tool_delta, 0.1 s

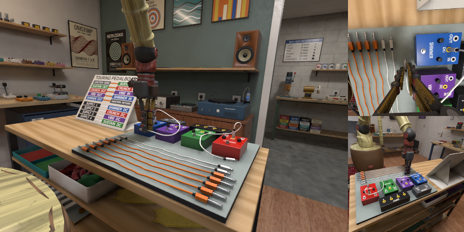R -101 186 666, 1 100 1, 55 -2 84, 9. Camera 253, 1 20 98, 100 -4 0

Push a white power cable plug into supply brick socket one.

R490515461490494487491
